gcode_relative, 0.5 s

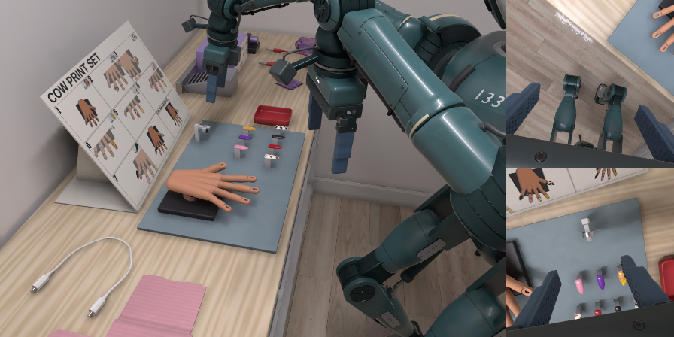R 529 -332 166, 13 -6 -99, -40 -91 0, 70. L 407 89 277, 0 0 -100, 0 -100 0, 110. Base. Camera 635 644 666, -16 -78 -60, -98 19 1

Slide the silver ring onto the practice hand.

T1 G91 G1 X5.0 Y-2.0 Z-12.2 A0.8 B1.9 C0.0 S42.0
